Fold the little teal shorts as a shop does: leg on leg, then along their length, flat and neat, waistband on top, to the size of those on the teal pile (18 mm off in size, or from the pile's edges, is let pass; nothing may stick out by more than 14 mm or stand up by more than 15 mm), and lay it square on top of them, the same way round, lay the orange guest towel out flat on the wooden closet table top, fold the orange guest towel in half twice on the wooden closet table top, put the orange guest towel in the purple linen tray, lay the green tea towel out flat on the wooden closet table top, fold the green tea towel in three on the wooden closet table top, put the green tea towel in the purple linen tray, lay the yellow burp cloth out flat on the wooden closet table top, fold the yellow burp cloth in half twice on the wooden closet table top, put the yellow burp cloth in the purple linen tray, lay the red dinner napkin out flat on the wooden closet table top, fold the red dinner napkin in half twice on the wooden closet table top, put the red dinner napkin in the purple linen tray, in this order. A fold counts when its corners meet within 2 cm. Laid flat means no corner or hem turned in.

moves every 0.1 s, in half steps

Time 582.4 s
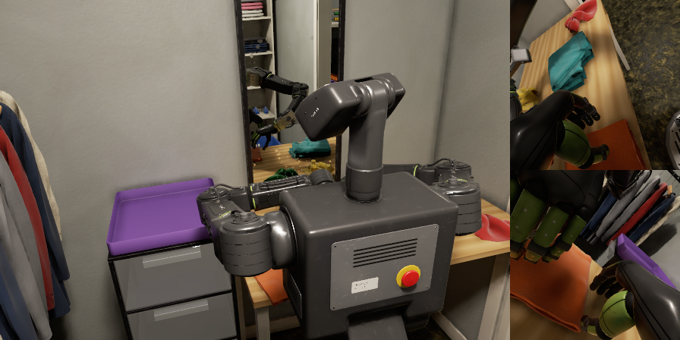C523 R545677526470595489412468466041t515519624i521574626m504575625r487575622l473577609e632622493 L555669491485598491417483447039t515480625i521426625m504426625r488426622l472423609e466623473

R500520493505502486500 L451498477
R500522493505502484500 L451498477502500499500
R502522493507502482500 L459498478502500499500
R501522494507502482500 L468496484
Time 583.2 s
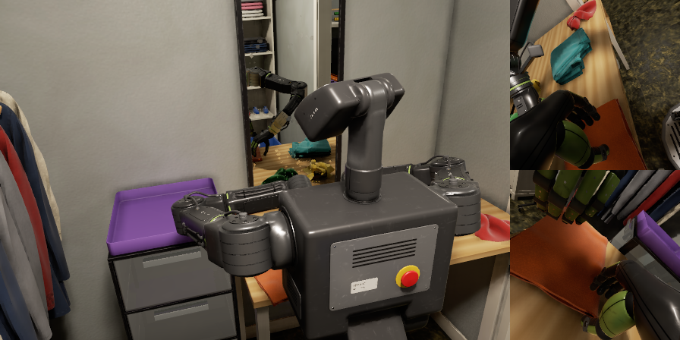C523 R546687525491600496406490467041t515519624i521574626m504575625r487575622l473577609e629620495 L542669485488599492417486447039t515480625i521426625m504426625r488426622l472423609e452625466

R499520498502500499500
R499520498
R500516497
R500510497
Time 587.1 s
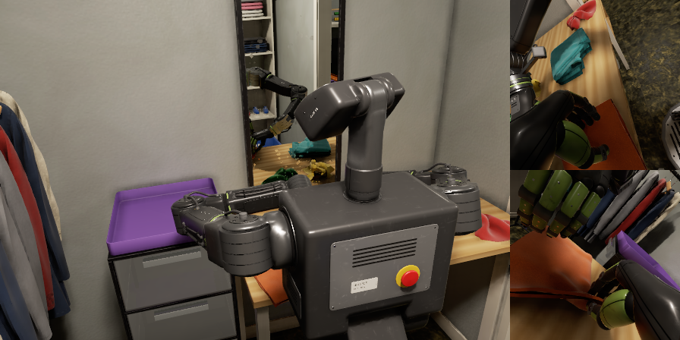C523 R540680524466593488412464469002t516542622i521559625m504559624r487555622l472557609e630626493 L542669485488599492417486447039t515480625i521426625m504426625r488426622l472423609e452625466

R494472499498500507500
R497480500498500504500
hold
hold
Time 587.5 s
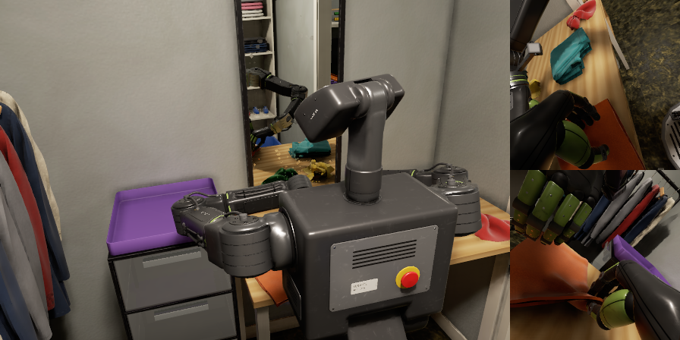C523 R539678524464593487413462470002t516542622i521559625m504559624r487555622l472557609e631625493 L542669485488599492417486447039t515480625i521426625m504426625r488426622l472423609e452625466

hold
R498498497
L503500500
L517506513498500504500
L534512527496498508500
L557520545492496513500
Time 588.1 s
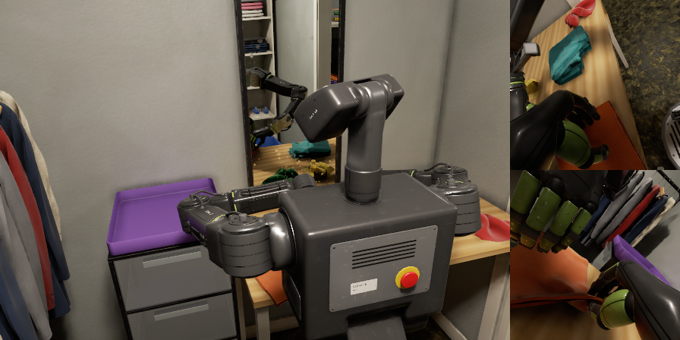C523 R539678524465593487412462470002t516542622i521559625m504559624r487555622l472557609e631625493 L546670488485598490417482446039t515480625i521426625m504426625r488426622l472423609e458625469

L570528555489494515500
L564532550489494518500
L547532537490494517500
L524532522492494513500
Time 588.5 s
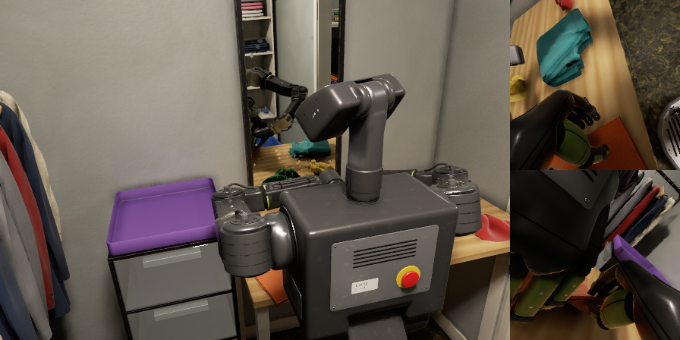C523 R539678524464593487413462470002t516542622i521559625m504559624r487555622l472557609e631625493 L559677499473594481423467445039t515480625i521426625m504426625r488426622l472423609e479625476

L507534510494496509500
L500536503
L499536498e508512497
L498534497
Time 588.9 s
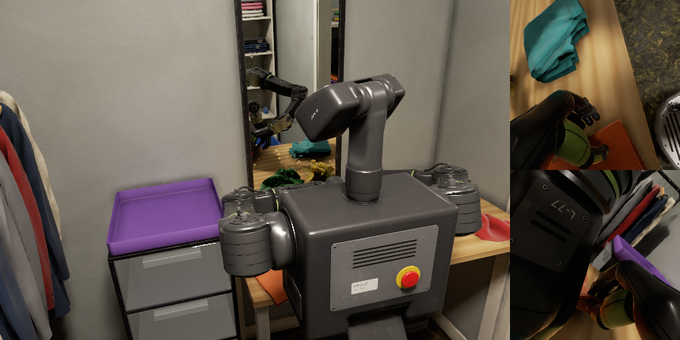C523 R539678524465593487413462470002t516542622i521559625m504559624r487555622l472557609e630625493 L560685500470593477426462445039t515480625i521426625m504426625r488426622l472423609e483627475

L496528498
L493518498
L491508494
L486502488
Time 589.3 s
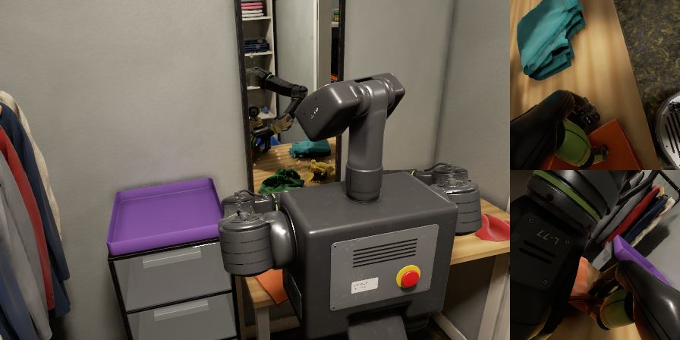C523 R539678524464593487413462470002t516542622i521559625m504559624r487555622l472557609e630625493 L559690500470593478425463445039t515480625i521426625m504426625r488426622l472423609e482629475

L480498483
L477498482
L478498484t500499500i500501500m500501500r500501500l500501500
L486498488i500502500
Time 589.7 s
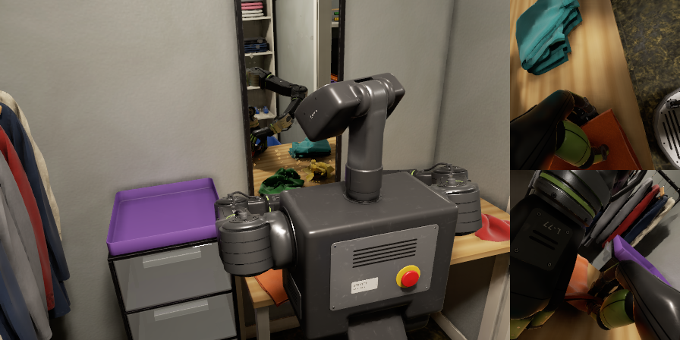C523 R539678524464593487413462470002t516542622i521559625m504559624r487555622l472557609e630625493 L554690496470593478425463445038t515480625i521426625m504427625r488426622l472424609e477630474

L492498493t500496500i500505500m500504500r500504500l500504500
Lt501491498m500502499r500506500l500506500
L499496498t502482496i500508499m500505499r500506500l500506500
L500494500t500498500i500501500m500501500r500505500l500506500
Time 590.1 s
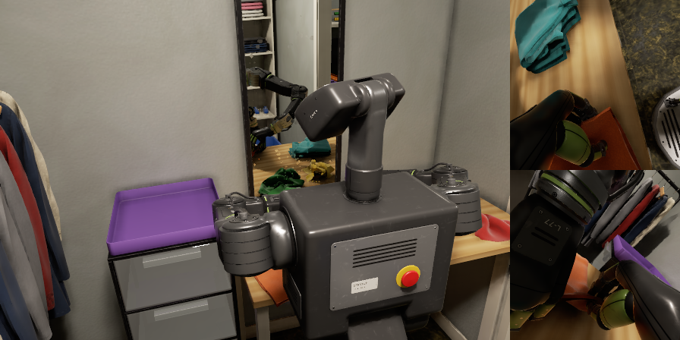C523 R539678524464593487413462470002t516542622i521559625m504559624r487555622l472557609e630625493 L554690496470593478425463445024t516470623i521432625m504430625r488432622l472429609e476630473

L500492500t500493499i500505499m500503500r500504500
L500492500t499503502i500503501m500503501r500504500l500504500
L502492499t499500501m500509500r500506500l500506500
Lt500500501i500503500m500504500
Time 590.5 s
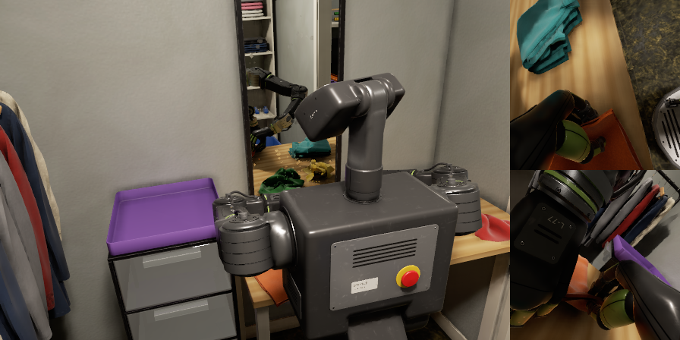C523 R539678524464593487413462470002t516542622i521559625m504559624r487555622l472557609e630625493 L554689496470593478425463445018t515468624i521436626m504435625r488437622l472435609e477629474

L500494497t500497501i500506500m500505500r500506500l500506500
Lt500496500i500506500m500505500l500504500
L499496498t500496500i500505500
Lt500495500i500506500m500505500r500506499l500506500
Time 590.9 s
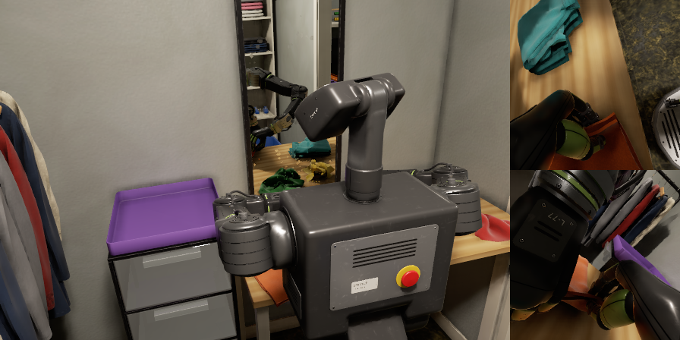C523 R539678524464593487413462470002t516542622i521559625m504559624r487555622l472557609e630625493 L554688496470593478425463445008t515465625i521442626m504442625r488443622l472441609e477629474

Lt500495500i500506500m500505500l500506500
Lt500494500i500507500m500505500r500506500l500506500
L499496498503500498500t500492499i500508498m500506500r500505500l500506500
L498494497504502495500t500496499i499509498m500506500r500505500
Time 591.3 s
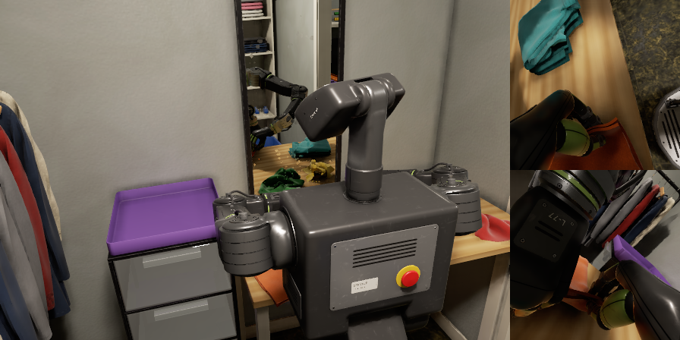C523 R539678524464593487413462470002t516542622i521559625m504559624r487555622l472557609e630625493 L554688497470593478425463445004t515465626i522445627m504446626r487450622l472448610e477629474

L498490497506504491500i499505498m500507499
L495486496508504487500t500486496i499508497m500504497
L494482495509504486500t502472490i498515495m500506496
L494476495509504486500t504461482i498522491m501509494
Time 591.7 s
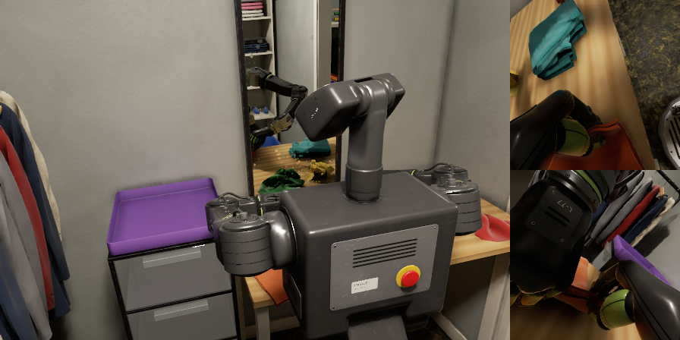C523 R539678524464593487413462470002t516542622i521559625m504559624r487555622l472557609e630625493 L554686496478596484421473445003t515464626i521445627m504448626r487453622l472451610e471630472

L495470494509504486500t505459480i497524489m501511494
L492468493511504487500i499524489
L492472493507504490500
L494478495504504492500i497525489
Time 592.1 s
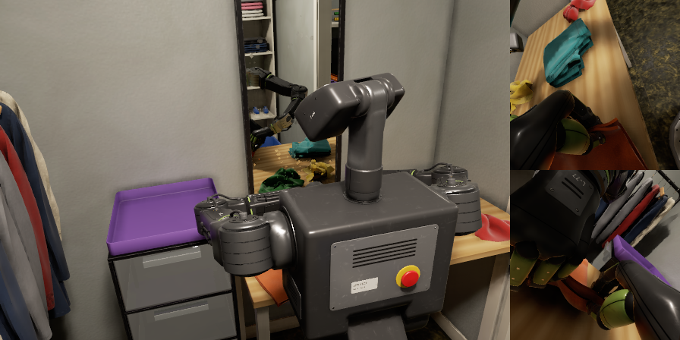C523 R539678524464593487413462470002t516542622i521559625m504559624r487555622l472557609e630625493 L553680496487599491417484446002t515463626i521445627m504447626r487453622l472451610e465629470

L495486496
hold
Lm501512494
hold
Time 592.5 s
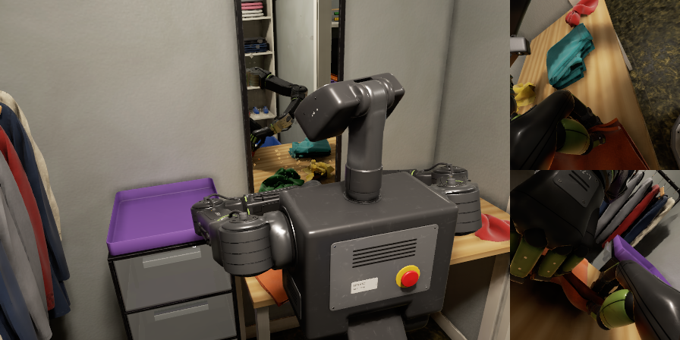C523 R539678524464593487413462470002t516542622i521559625m504559624r487555622l472557609e631625493 L553678496488599492416486447002t515463626i522445627m505447626r487453622l472451610e463629470

hold
hold
L499498498
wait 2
R494486495 L491486494502502499500
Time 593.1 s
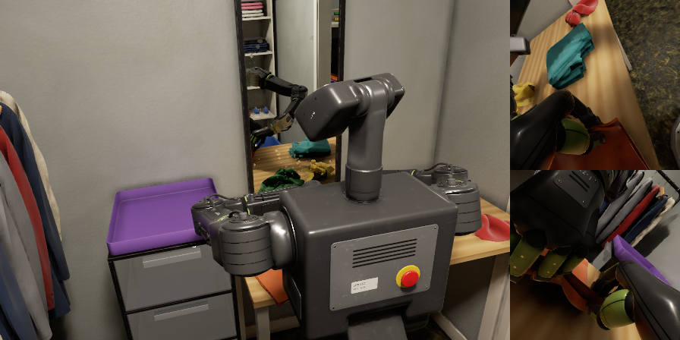C523 R539678524464593487413462470002t516542622i521559625m504559624r487555622l472557609e631625493 L553678496488599492416486447002t516463626i522445627m507448626r487453622l472451610e464629470

R487472492502502499500 L481472491502504499500e479480498
R480456490502504499500 L473456487502506499500
R476448488500504497500 L468446484502508496500
R475442489500504497500 L463442483502508496500
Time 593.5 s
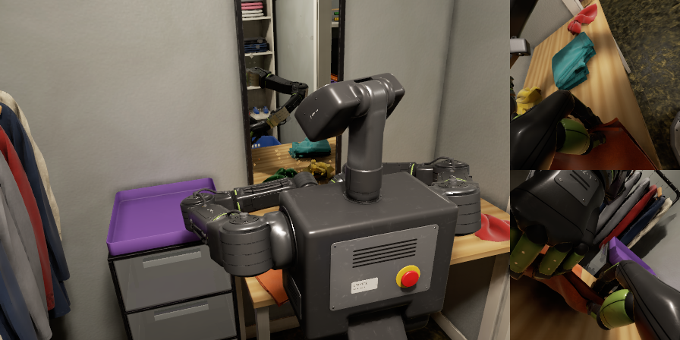C523 R535669522466593489411464472002t516542622i521559625m504559624r487555622l472557609e631621494 L547669493490599494414489451002t516463626i522445627m507448626r487453622l472451610e457624469

R473444487500504497500 L458444483502508499500
R471444487502506499500e493464510 L461444484502508499500
R468444486502506499500 L461444484502508496500
R465444486500504497500 L459444485502508496500
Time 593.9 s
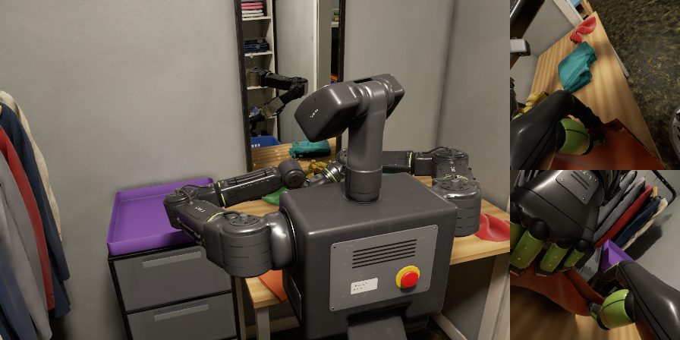C523 R529657520467594491410465475002t516542622i521559625m504559624r487555622l472557609e630614495 L539657490492600496411491456002t516463626i522445627m507448626r487453622l472451610e449619465

R462444486500504497500 L458444486500508497500
R463444487502504496500 L459446485500508497500
R463444487502504496500 L459448485500508497500
R462446486500504497500 L459448485502508496500
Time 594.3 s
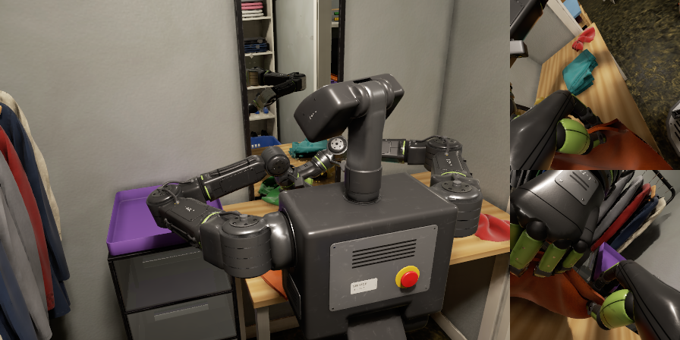C523 R521646518469595493408468477002t516542622i521559625m504559624r487555622l472557609e626606498 L530646488494600498408494461001t516462626i522445627m507448626r487453622l472451610e440614460

R463448487500506497500e470454510 L457448485502508496500
R462446488501506494500 L455446486500508497500
R459444488501504494500t501509497 L455446486499508496500
R458448486502504496500 L455448486501508494500e467478465
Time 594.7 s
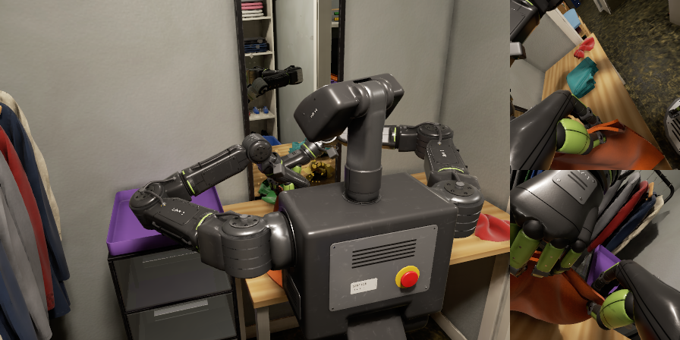C523 R512634516472596494406472480002t516542622i521559625m504559624r487555622l472557609e619596499 L520635485498600499406498467001t517462626i522444627m507448626r487453622l472451610e433610454

R459450485502504496500 L455452486502508496500
R467458489500504497500l500499500 L465460486500508497500
R477472492 L476474488
R489484495500502500500 L488484494500502500500
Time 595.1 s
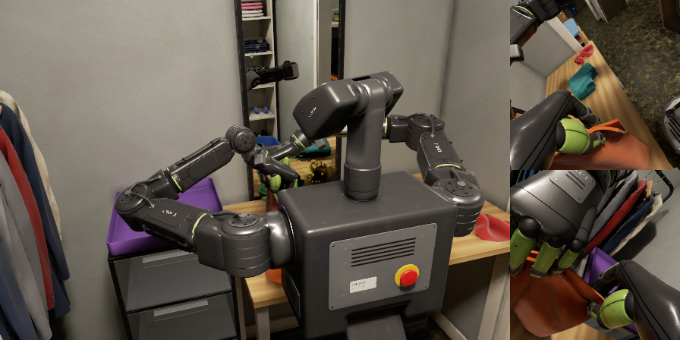C523 R506627514474596495405474482002t516542622i521559625m504559624r487555622l472556609e612590500 L513627482500600500404500471001t517462626i522444627m507448626r487453622l472451610e427607447

hold
hold
hold
R502496499
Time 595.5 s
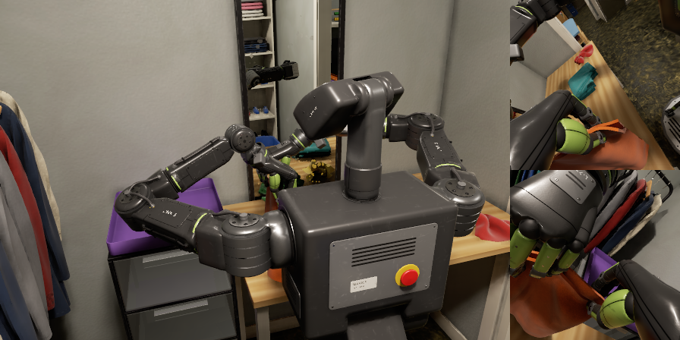C523 R506627514474596495405474483002t516542622i521559625m504559624r487555622l472556609e612589500 L513627482500600500404500471001t517462626i522444627m507448626r487453622l472451610e427607447

hold
L503498498
hold
hold
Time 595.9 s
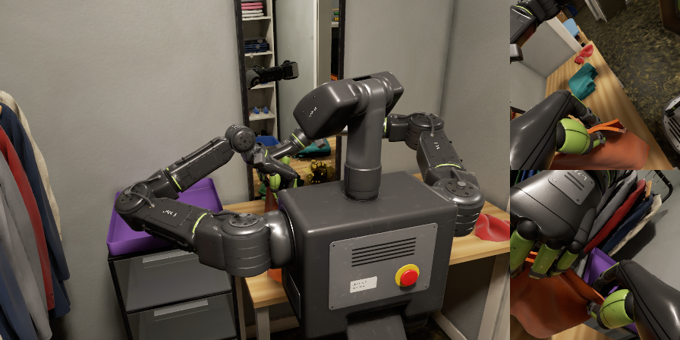C523 R506627514474596495405474483002t516542622i521559625m504559624r487555622l472556609e612589500 L513627482500600500404500471001t517462626i522444627m507448626r487453622l472451610e427607447

hold
hold
hold
hold
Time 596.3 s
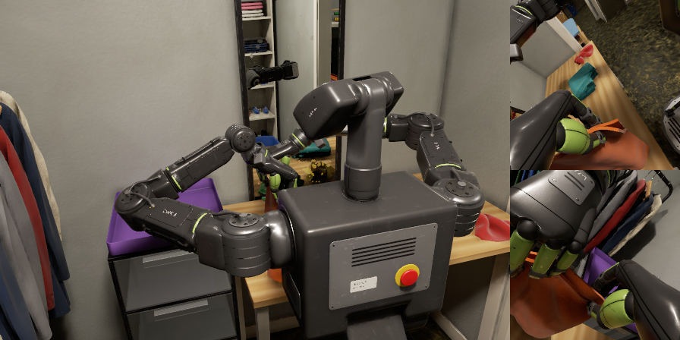C523 R506627514474596495405474483002t516542622i521559625m504559624r487555622l472556609e612589500 L513627482500600500404500471001t517462626i522444627m507448626r487453622l472451610e427607447

hold
hold
hold
hold
hold
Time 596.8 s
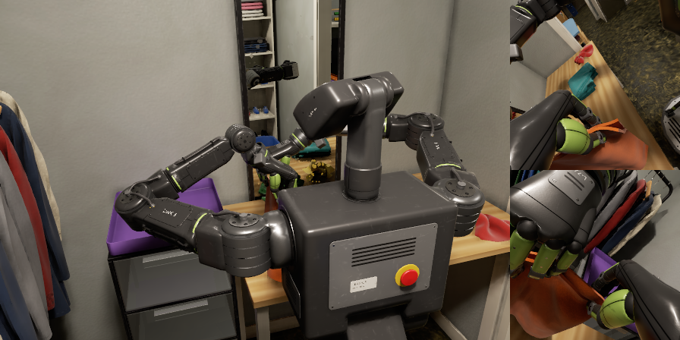C523 R506627514474596495405474483002t516542622i521559625m504559624r487555622l472556609e612589500 L513627482500600500404500471001t517462626i522444627m507448626r487453622l472451610e427607447

hold
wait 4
R510500500 L512500499
R520504503 L522502499
R533508508 L536504501
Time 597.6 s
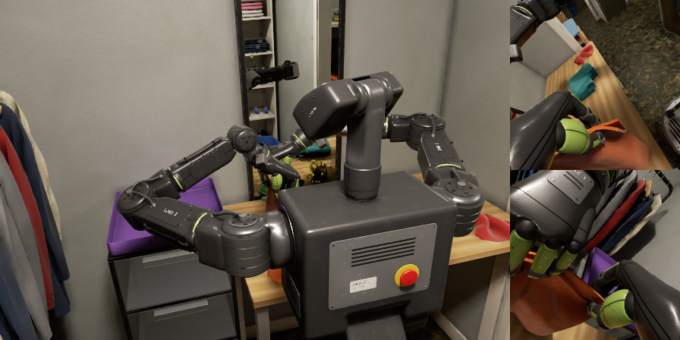C523 R507627514474596495405474483002t516542622i521559625m504559624r487555622l472556609e613590500 L515628483500600500404500471001t517462626i522444627m507448626r487453622l472451610e429607449

R541510512 L544508503
R545512511 L545512504
R544514510e531510492 L545514504
R543516508 L545516504501500502500
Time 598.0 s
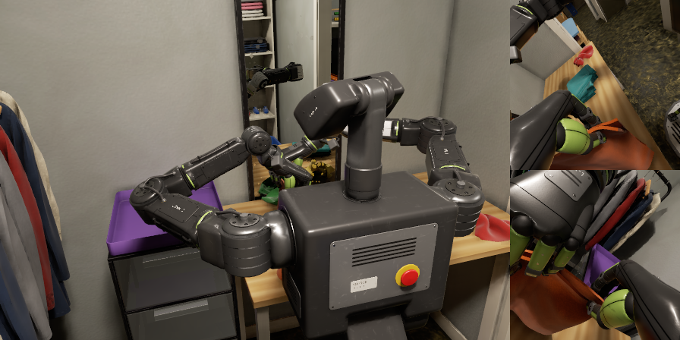C523 R516630517474596495405474483002t516542622i522559625m504559624r487555622l472556609e621592498 L524631484500600500404500471001t517462626i522444627m507448626r487453622l472450610e434607455

R543518508 L544516503
R544520510501500502500 L544516505500500503500l501501499
R543522511 L544520505500500503500
R540524510 L542522507500500503500e534500527
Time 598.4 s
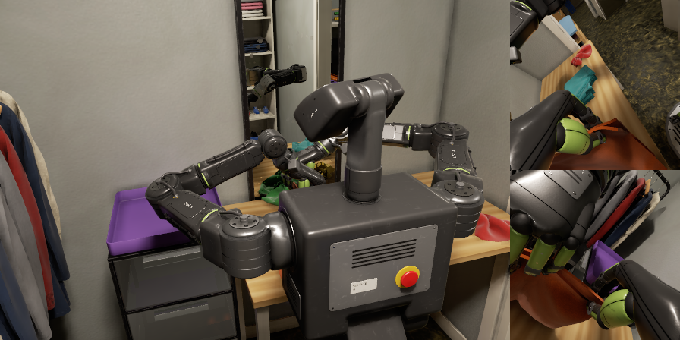C523 R525635519473596495405473483002t516542622i522559625m504559624r487555622l472556609e628596496 L533635486498600499404497471001t517462626i522444627m507448626r487453622l472450609e442608462

R538524507500500503500e527518490 L539524506500500503500e532500524
R539526506 L538524504
R538524507 L535526504501500502500
R538530507 L535530504
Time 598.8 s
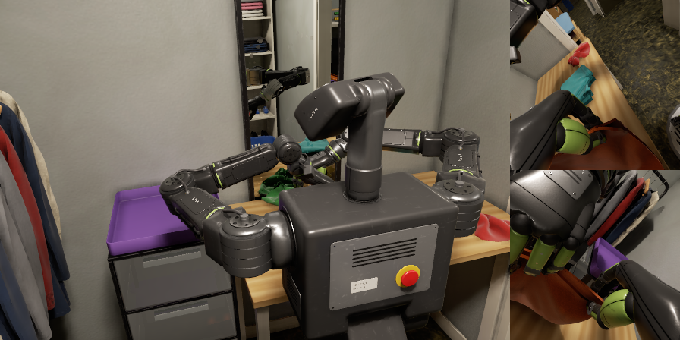C523 R534641521472596495406472483002t516542622i522559625m504559624r487555622l472556609e635600494 L541641488496600498404495472001t517462626i522444627m507448626r487452622l472450609e449609467

R536530508501500502500 L535528504
R535532507 L535528504501500502500
R533530508 L534530502
R533530508498500501500 L534530502
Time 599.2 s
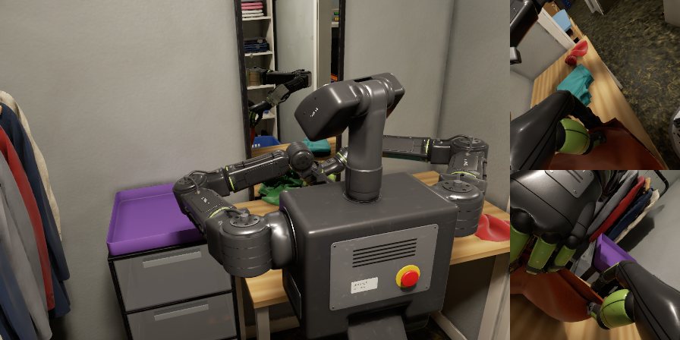C523 R541647522471596495406471483002t516542622i522559625m504559624r487555622l472556609e640605491 L549647490495600498404494472001t517462626i522444627m507448626r487452622l472450609e456612470

R530532508 L532530504500500500500
R529532506501500502500 L532532504
R529532506501500502500e515512489 L530534503501500502500
R529534506 L531534502
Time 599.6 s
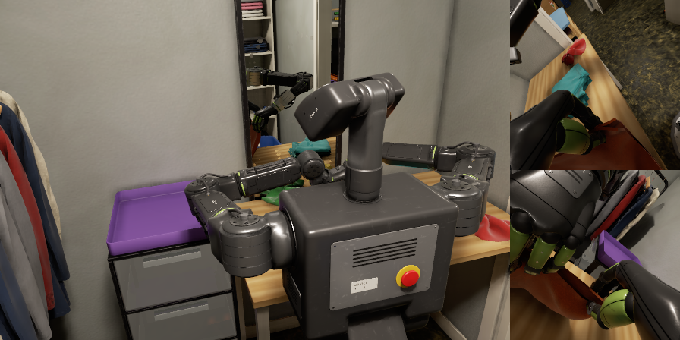C523 R548655524470595494406469483002t516542622i522559625m504559624r487555622l472556609e643609488 L556655491494600498404493472001t517462626i522444627m507448626r487452622l472450609e462616473

R526532506 L530532500500500500500
R521528505 L523528501
R515520504 L514520499
L508510497
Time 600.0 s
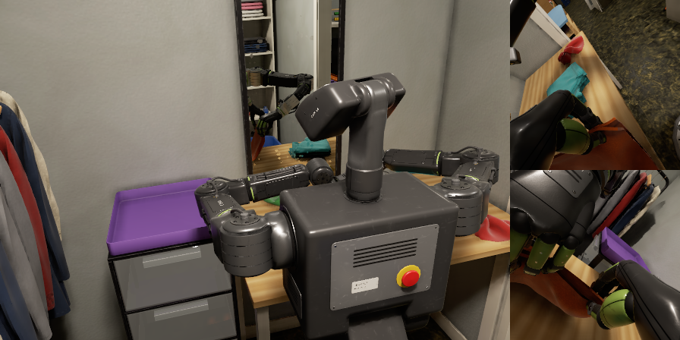C523 R553661525470595494406469483002t516542622i522559625m504559624r487555622l472556609e645612487 L561661492493600498404493472001t517462626i522444627m507448626r487452622l472450609e467619474

R500500500501500502500
hold
hold
hold
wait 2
